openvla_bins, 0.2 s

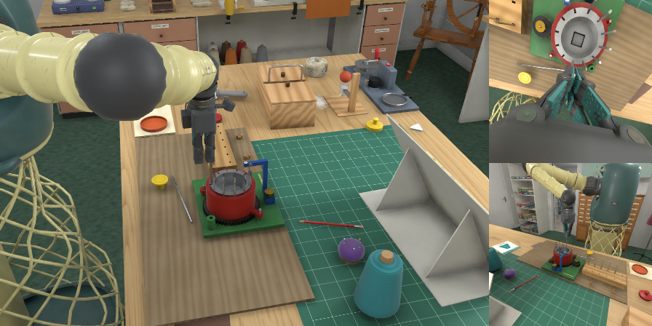R -102 -18 1243, -1 81 59, 22 57 -79, 2. Base. Camera 919, 0 -81 -58

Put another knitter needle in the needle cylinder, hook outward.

127 131 129 128 128 128 0 128 128 128
